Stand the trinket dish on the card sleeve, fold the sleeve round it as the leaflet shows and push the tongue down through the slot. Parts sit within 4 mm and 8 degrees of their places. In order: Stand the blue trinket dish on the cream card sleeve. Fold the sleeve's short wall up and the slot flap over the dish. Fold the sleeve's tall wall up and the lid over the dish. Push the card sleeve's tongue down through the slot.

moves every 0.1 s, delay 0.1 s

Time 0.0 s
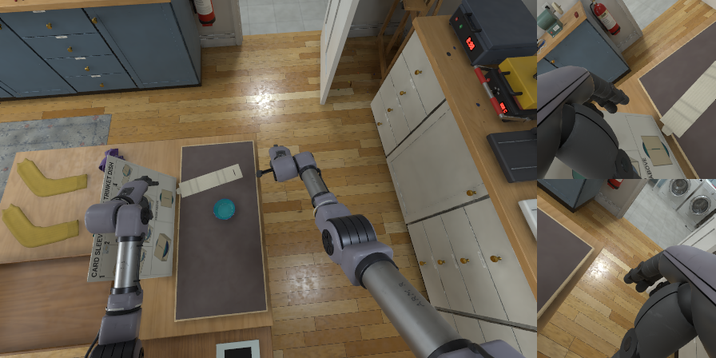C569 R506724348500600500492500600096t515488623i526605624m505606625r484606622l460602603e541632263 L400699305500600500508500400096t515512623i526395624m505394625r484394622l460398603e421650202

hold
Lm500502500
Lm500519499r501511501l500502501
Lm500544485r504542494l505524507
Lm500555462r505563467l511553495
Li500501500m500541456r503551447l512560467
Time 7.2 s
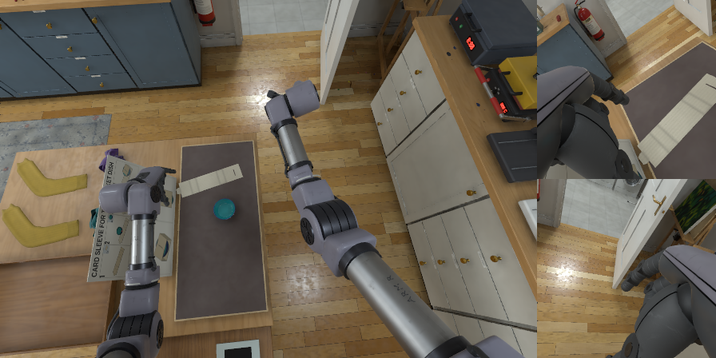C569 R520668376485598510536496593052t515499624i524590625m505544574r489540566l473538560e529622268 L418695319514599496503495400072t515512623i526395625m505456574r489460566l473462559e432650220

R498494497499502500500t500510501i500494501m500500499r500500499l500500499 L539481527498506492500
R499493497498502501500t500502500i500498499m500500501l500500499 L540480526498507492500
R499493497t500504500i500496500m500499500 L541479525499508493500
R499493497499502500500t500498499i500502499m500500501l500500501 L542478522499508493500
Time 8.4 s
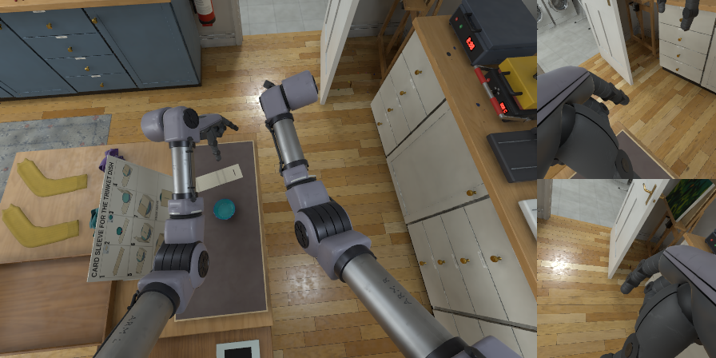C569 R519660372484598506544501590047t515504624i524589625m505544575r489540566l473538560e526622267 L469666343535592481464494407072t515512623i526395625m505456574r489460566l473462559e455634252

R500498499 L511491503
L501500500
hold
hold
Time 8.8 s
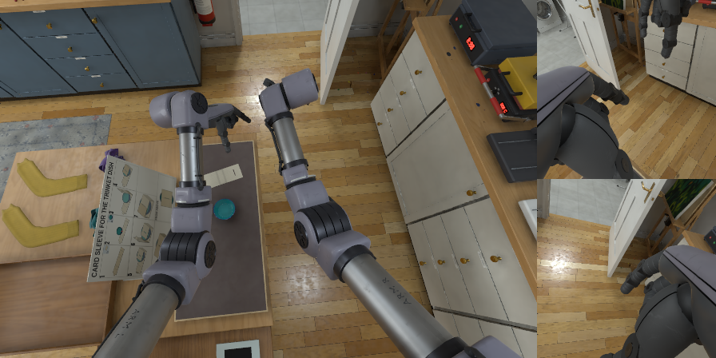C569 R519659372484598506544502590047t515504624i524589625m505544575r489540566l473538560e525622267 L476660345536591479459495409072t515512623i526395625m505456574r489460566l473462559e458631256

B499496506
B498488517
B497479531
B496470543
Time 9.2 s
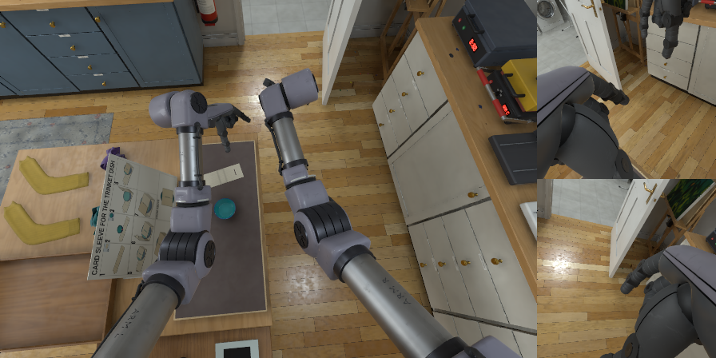C569 R518659372483598506544502590047t515504624i524589625m505544575r489540566l473538560e526622267 L475659345537591479460495409072t515512623i526395625m505456574r489460566l473462559e458631256

B495463553
B494456563
B494451570
B494448575
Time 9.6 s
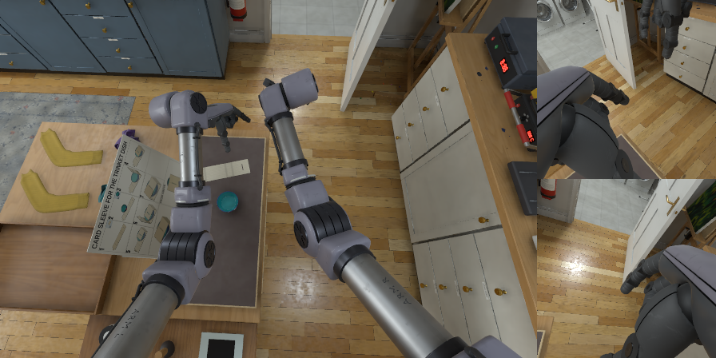C569 R514658376484598505542502591047t515504624i524589625m505544575r489540566l473538560e524620272 L472658348537591480461495408072t515512623i526395625m505456574r489460566l473462559e457629259

B494444580
B494444582
B494443582
L500500500500501500500 B494447577
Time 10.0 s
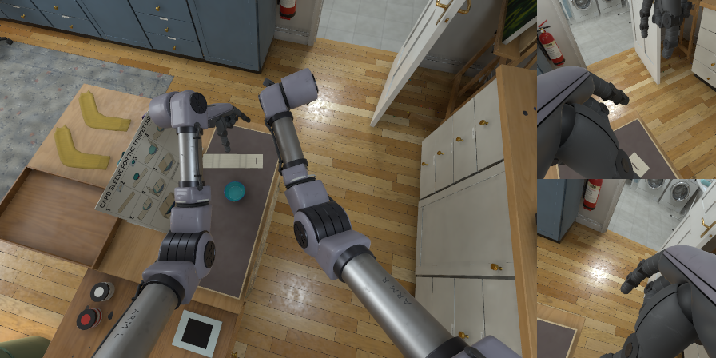C568 R516658377484599505541502591047t515504624i524589625m505544575r489540566l473538560e526621272 L473658349537591480462495408072t515512623i526395625m505456574r489460566l473462559e459630259

B494449573
L500500500 B494454566
B495461557
B496468547
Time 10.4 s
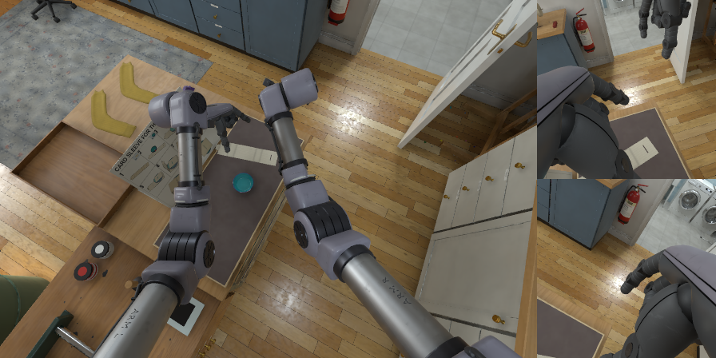C569 R515658375484599505540502591047t515504624i524589625m505544575r489540566l473538560e526620270 L473658346538591480462496408072t515512623i526395625m505456574r489460566l473462559e459629256

B497476535
B497485523
hold
hold
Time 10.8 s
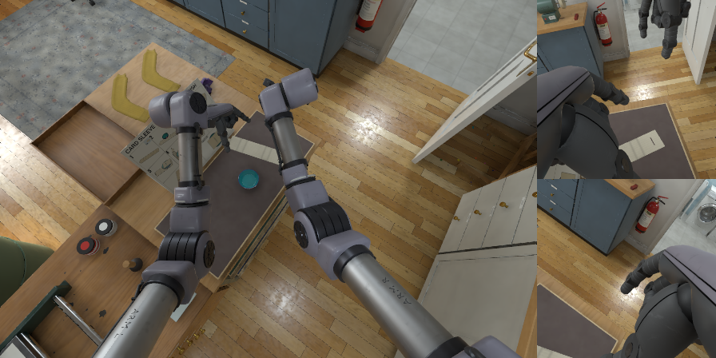C567 R516659380484599505543502590047t515504624i524589625m505544575r489540566l473538560e525621275 L474659352537591479460496409072t515512623i526395625m505456574r489460566l473462559e457630263

hold
hold
hold
hold
R500502500 L500502500
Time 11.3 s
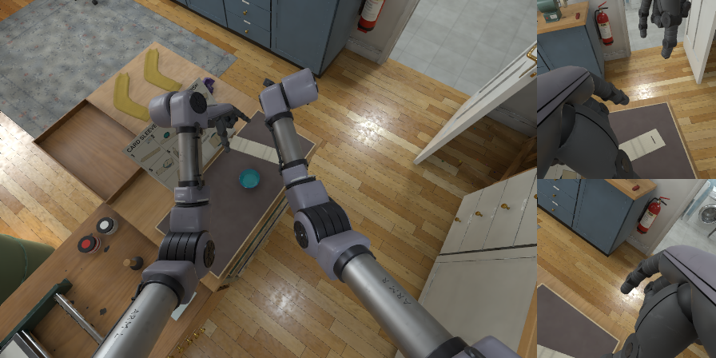C567 R517659380483598506543502590047t515504624i524589625m505544575r489540566l473538560e525621275 L474659352537591479459495409072t515512623i526395625m505456574r489460566l473462559e457630263

R500506500e500506500 L500506500e500506500
R500510500e500511500 L500510500e500511500
R500514500e500516500 L500514500e500516500
R500517500e500518500 L500517500e500518500
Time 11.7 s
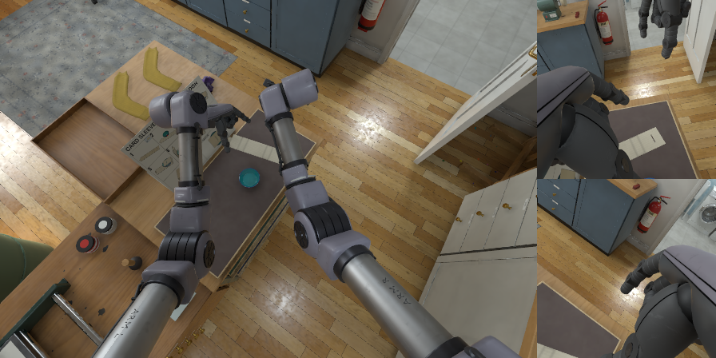C569 R518663374484598506544502590047t515504624i524589625m505544575r489540566l473538560e526625269 L475663347537591479459495409072t515512623i526395625m505456574r489460566l473462559e458634258

R500522500e500521500 L500522500e500521500
R500526499e500523500 L500526499e500523499
R500527500e501523500 L500527500e500523499
R500525500e500522500 L500525500e500522499
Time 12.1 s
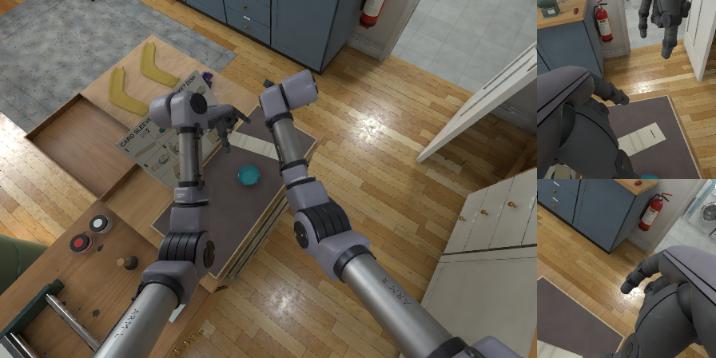C569 R519661374484598506544502590047t515504624i524589625m505544575r489540566l473538560e527622268 L476662346537591479458495409072t515512623i526395625m505456574r489460566l473462559e459631257

R500523500e500522500 L500523500e500522500
R500521500e500521500 L500521500e500522500
R500521500e500521500 L500521500e500522500
R500520500e500521500 L500521500e500521500
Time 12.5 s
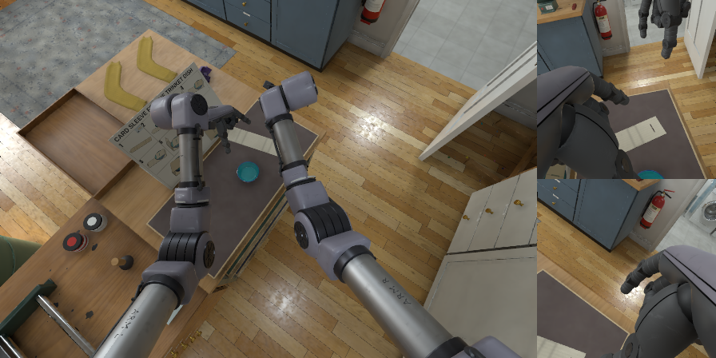C569 R519661375484598506544502590047t515504624i524589625m505544575r489540566l473538560e527621270 L476661348537591479458495409072t515512623i526395625m505456574r489460566l473462559e459629259

R500521500e500521500 L500521500e500521500
R500521500e500521500 L500521500e500521500
R500521500e500522500 L500521500e500522500
R500521500e500522500 L500521500e500521500
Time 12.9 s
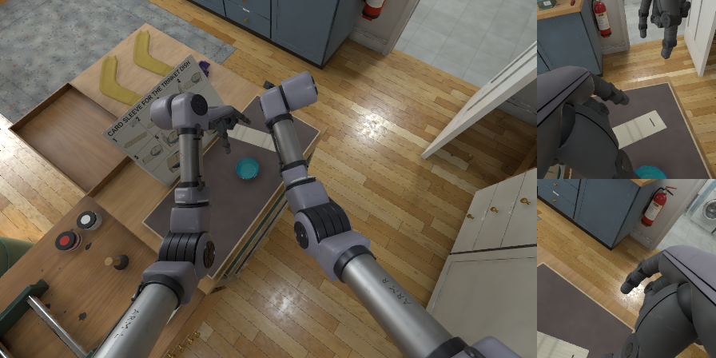C569 R516661376484598506544502590047t515504624i524589625m505544575r489540566l473538560e523621271 L473661349537591479458495409072t515512623i526395625m505456574r489460566l473462559e455630260

R500522500e500522500 L500521501e500522500
R500523500e500522500 L500522500e500522500
R500522500e500522500 L500522500e500522500
R500520500e500521500 L500521500e500522500
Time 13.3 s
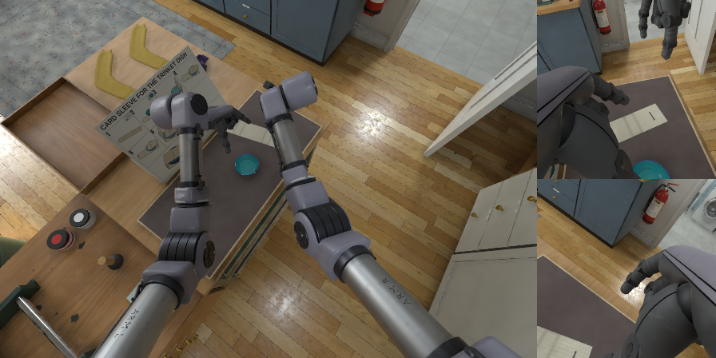C569 R518660374484598506544502590047t515504624i524589625m505544575r489540566l473538560e526620269 L475660347537591479458495409072t515512623i526395625m505456574r489460566l473462559e458629258

R500521500e500521500 L500521500e500521500
R500522500e500522500 L500522500e500522500
R500522500e500522500 L500522500e500522500
R500522500e500523500 L500523500e500523500
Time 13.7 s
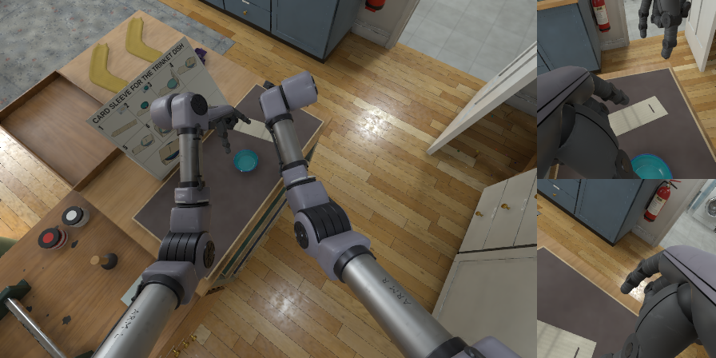C568 R514654378483598505542502591047t515504624i524589625m505544575r489540566l473538560e524614273 L472654350537591479460495408072t515512623i526395625m505456574r489460566l473462559e456623261

R500523500e500523500 L500523500e500523500
R500522500e500522500 L500521500e500522500
R500522500e500522500 L500521500e500522500
R500521500e500522500 L500521500e500522500
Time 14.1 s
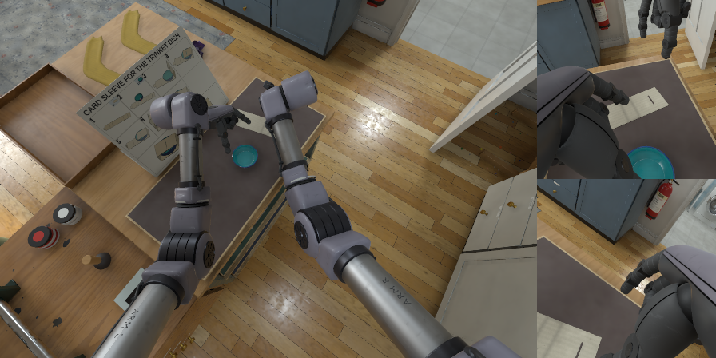C568 R517661376483598506543502590047t515504624i524589625m505544575r489540566l473538560e525621271 L474661349537591479459495409072t515512623i526395625m505456574r489460566l473462559e457630259

R500521500e500522500 L500522500e500522500
R500523500e500523500 L500523500e500523500
R500522500e500522500 L500522500e500522500
R500522500e500522500 L500522500e500522500
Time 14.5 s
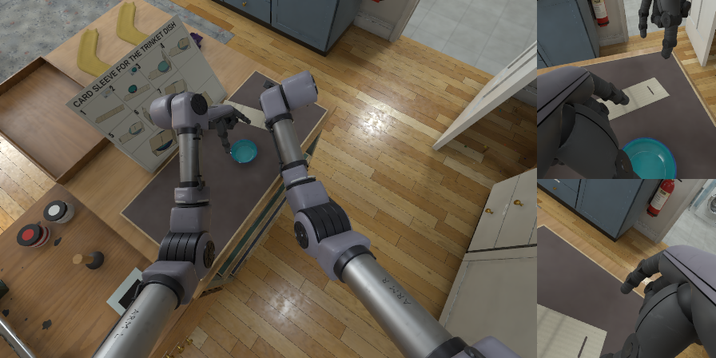C568 R523659373483598506544502590047t515504624i524589625m505544575r489540566l473538560e531619268 L480659345537591479459495409072t515512623i526395625m505456574r489460566l473462559e463628256

R500521500e500522500 L500521500e500522500
R500518500e499522500 L500518500e500522501
R500513500e499518501 L500513500e500519501
R500510501e500513500 L500510500e500513501
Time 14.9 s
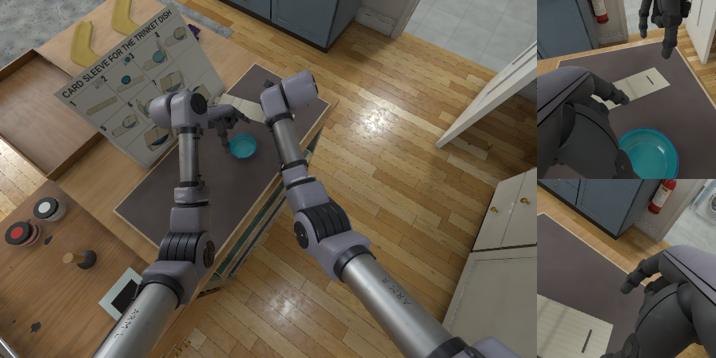C568 R517659375483598506544502590047t515504624i524589625m505544575r489540566l473538560e525620270 L474659347537591479459496409072t515512623i526395625m505456574r489460566l473462559e457629258

L500506500
R500502500
hold
hold
